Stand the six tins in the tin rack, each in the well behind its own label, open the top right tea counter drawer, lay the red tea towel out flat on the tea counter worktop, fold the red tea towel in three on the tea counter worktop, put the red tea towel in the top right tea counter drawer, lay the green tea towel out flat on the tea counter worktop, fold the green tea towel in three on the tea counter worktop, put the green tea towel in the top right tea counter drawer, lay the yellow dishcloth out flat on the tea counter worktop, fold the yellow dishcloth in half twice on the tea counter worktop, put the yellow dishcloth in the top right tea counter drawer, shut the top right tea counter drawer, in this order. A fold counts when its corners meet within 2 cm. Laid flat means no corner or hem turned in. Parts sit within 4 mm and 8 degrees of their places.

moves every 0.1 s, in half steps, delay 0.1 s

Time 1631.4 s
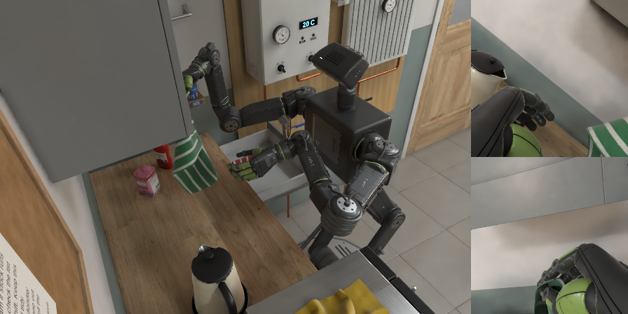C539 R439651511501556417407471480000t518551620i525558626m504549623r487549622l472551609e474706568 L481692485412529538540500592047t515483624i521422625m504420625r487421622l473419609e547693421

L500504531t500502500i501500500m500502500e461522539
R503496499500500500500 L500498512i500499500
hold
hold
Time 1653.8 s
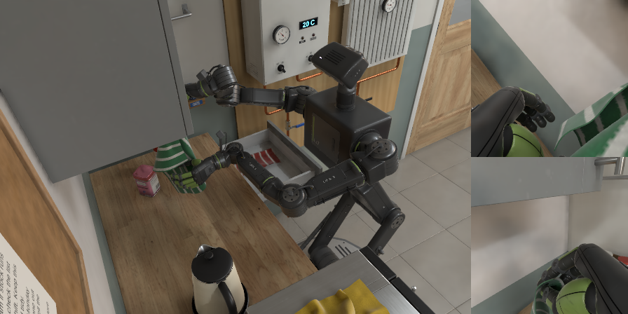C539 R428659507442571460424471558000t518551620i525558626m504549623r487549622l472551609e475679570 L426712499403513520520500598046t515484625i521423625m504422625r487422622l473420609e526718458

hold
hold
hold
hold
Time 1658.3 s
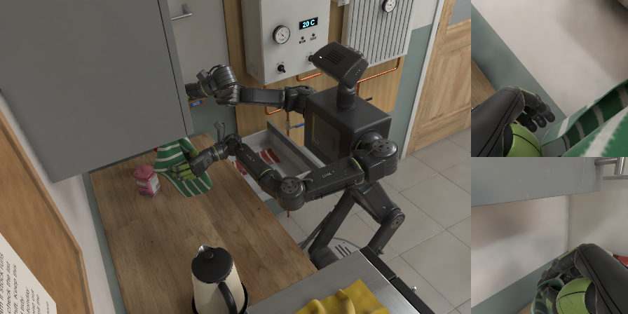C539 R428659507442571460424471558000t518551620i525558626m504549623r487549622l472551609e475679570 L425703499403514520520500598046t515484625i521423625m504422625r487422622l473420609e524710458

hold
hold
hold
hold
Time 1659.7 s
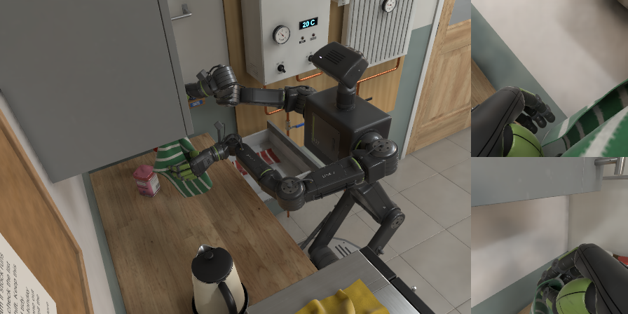C539 R428659507442571460424471558000t518551620i525558626m504549623r487549622l472551609e475679570 L426703500403514520520500598036t515476624i521426625m504424625r487427622l472426609e524710458

L510498499t500499501i500503501m500504501r500504500
L510498499t500497500i500504500m500505500r500505500l500505500
L510498499t500496500i500504500m500505500r500505500l500504500
L509498501t500496500i500505500m500506500r500506500l500505500
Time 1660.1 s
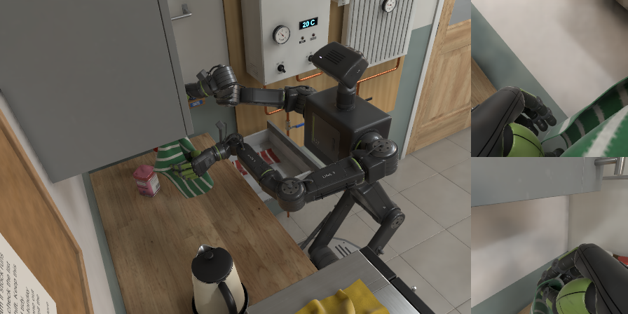C539 R428659507442571460424471558000t518551620i525558626m504549623r487549622l472551609e475679570 L427703500403514520520500598028t515474624i521431625m504430625r487432622l472431609e524710458

L509498501t500496500i500504500m500505500r500505500l500505500
L511496502t500496500i500505500m500505500r500506500l500505500
L511496502t500496500i500505500m500505500r500505500l500505500
L509498501t500496500i500505500m500505500r500506500l500505500
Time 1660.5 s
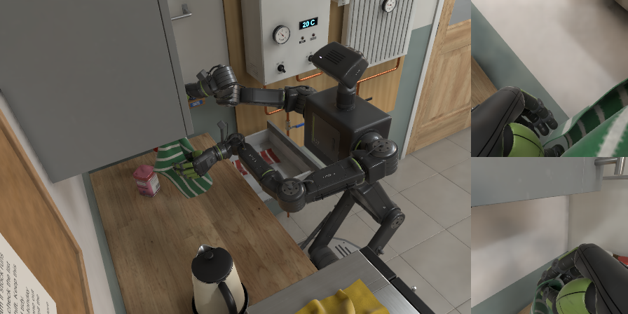C539 R428659507442571460424471558000t518551620i525558626m504549623r487549622l472551609e475679571 L429703500403514520520500598017t516469624i521437625m504437625r487440622l472437609e525711457

L510498499t499496500i500505500m500505500r500506500l500505500
L510498499t499496500i500505500m500506500r500506500l500505500e499494497
L507496500t500495500i500505500m500506500r500506500l500505500
Lt500495500i500505500m500506500r500506500l501505500
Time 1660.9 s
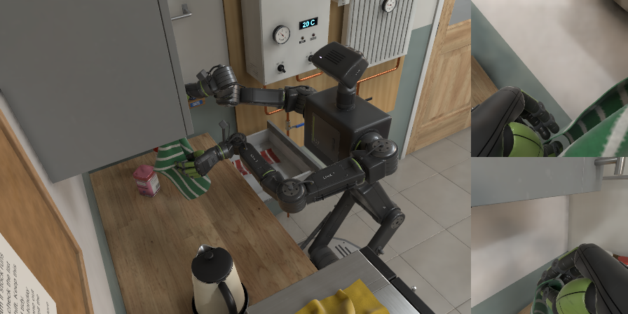C539 R428659507442571460424471558000t518551620i525558626m504549623r487549622l472551609e475679570 L430703500403514519520500598006t515464624i521443626m504444626r487447622l472444609e525710457

Lt500495500i500506500m500506500r500505499l501505500
Lt500495500i500506500m500506500l500505500
Lt500494500i500507499m500505500
Lt500493499m500504499
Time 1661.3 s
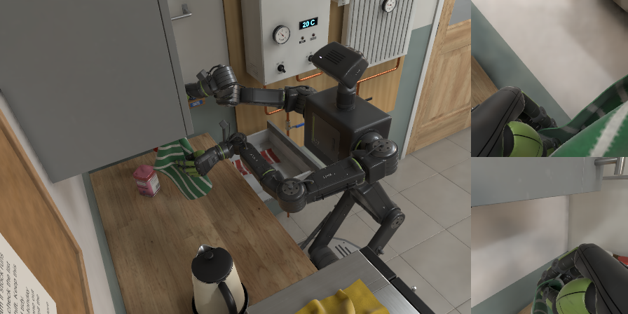C539 R428659507442571460424471558000t518551620i525558626m504549623r487549622l472551609e475679570 L430703500403514520520500598000t515461625i521447626m504450626r487453621l472450609e525710457

Lt501489496i499508497m500504498
Lt502476490i498515494m501508496
Lt504464482i497522490m502511494
Lt505463480i496523489m502510494
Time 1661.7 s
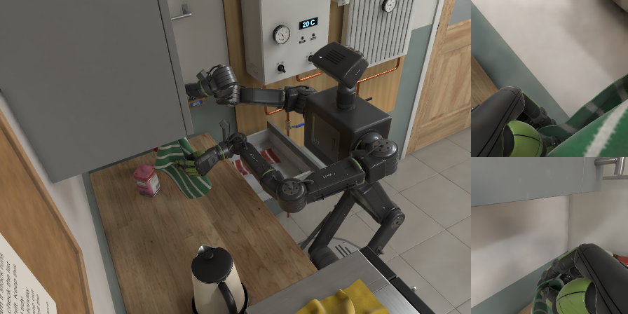C539 R428659507442571460424471558000t518551620i525558626m504549623r487549622l472551609e475679570 L430703500403514520520500598000t515459625i523449626m503453626r487453621l472451609e525710457

hold
hold
hold
hold
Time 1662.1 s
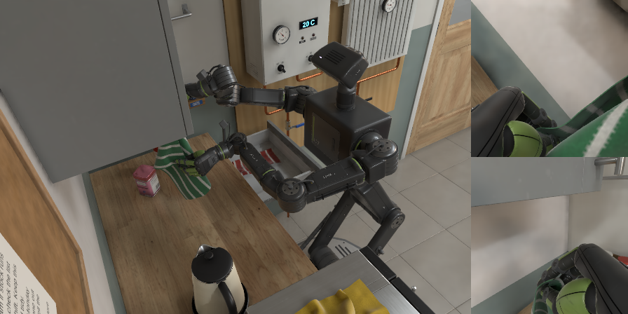C539 R428659507442571460424471558000t518551620i525558626m504549623r487549622l472551609e475679570 L430703500403514520520500598000t514457625i522449626m502453625r487453621l472451609e525710457

hold
hold
hold
hold
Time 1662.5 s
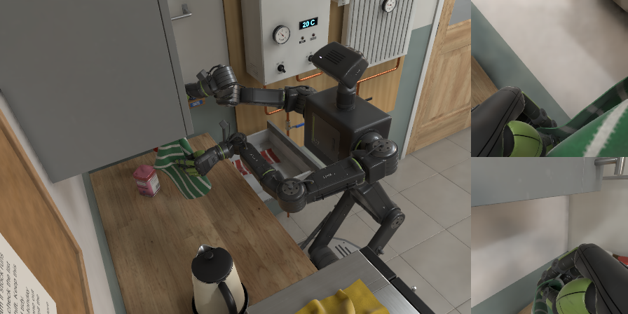C539 R428659507442571460424471558000t518551620i525558626m504549623r487549622l472551609e475679570 L430703500403514520520500598000t514457625i522449626m502453625r487453621l472451609e525710457

hold
hold
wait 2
R500500496502498501500 L504498490496500500500
R497502493502494504500 L503498483492500497500
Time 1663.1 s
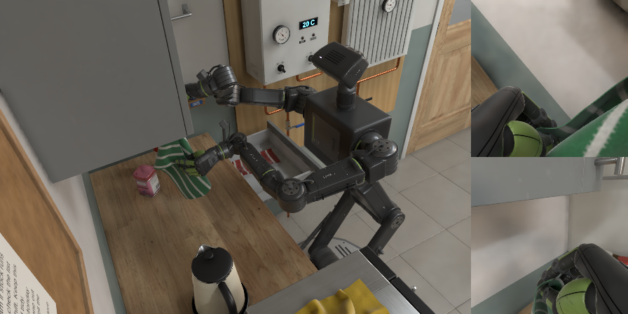C539 R428659506442571460424471558000t518551620i525558626m504549623r487549622l472551609e475679571 L430703500403514520520500598000t514457624i522449626m502453625r487453621l472451609e525710456

R494504494502492504500 L502496478490502496500
R494502494502492504500 L501496475488502497500
R495502492503492502500 L501496475486500496500
R495504490505490503500 L503494473486500496500e506498483
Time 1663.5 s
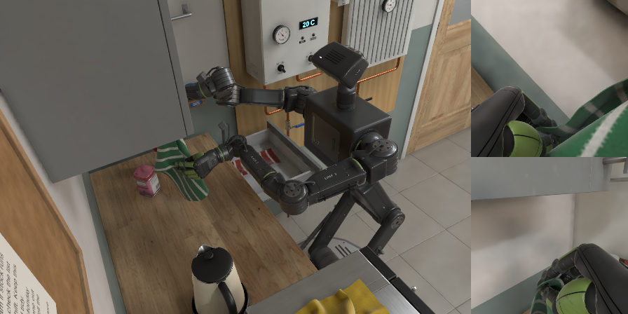C539 R426660505443571458421468553000t518551620i525558626m504549623r487549622l472551609e474681572 L429703496404518519521508597000t514457624i522449626m502453625r487453621l472451609e526709452

R494504491504490505500 L503494473486502496500e509508482
R494504491504490505500 L502494471486502496500e510510480
R492504490504488505500 L500494469484502495500e509498478
R490508489506488506500 L501494468483502494500e507486478
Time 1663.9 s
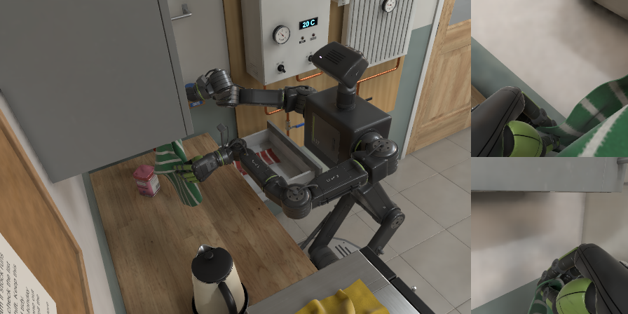C539 R424661503444571456419464546000t518551620i525558626m504549623r487549622l472551609e474683574 L429702490404523518522518596000t514457624i522449626m502453625r487453621l472451609e528709448

R490506489506488506500 L501490468483502494500
R490504489506488506500 L501488468482502496500
R487504490506486506500 L501490468482502496500
R487506490506486506500 L500490467482502496500
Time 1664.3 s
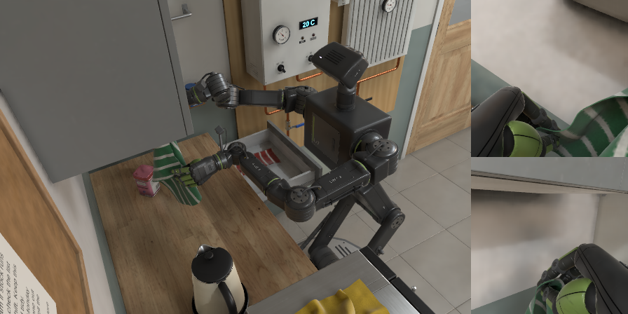C539 R421663501446570454416459536000t518551620i525558626m504550623r487549622l472551609e473685576 L429701483406530515525530592000t514457624i522449626m502453625r487453621l472451609e530706442

R489506488505486508500 L500488467481502493500
R489506488505486508500 L498486466481502493500
R489506488506486506500 L500484467480502494500
R489506488506486506500 L500488467480502494500
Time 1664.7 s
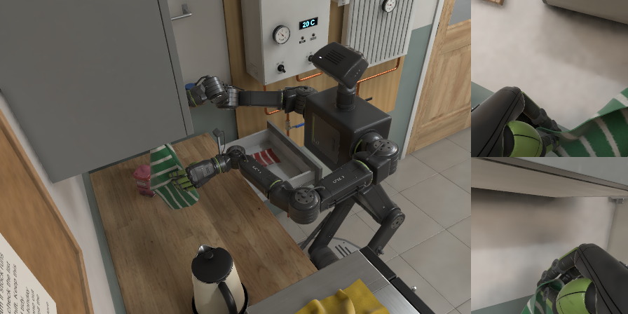C539 R417665499448570452415454525000t518551620i525558626m504550623r487549622l472551609e473687578 L428699476408536512528542587000t514456624i522449626m502453625r487453621l472451609e533702438

R489508488506484506500 L498486468478502493500e513474480
R486508489506484506500 L498482466478502493500
R486506489505486508500e500504512 L497482467478502493500
R487506487505486508500e500502504 L496484469478502493500
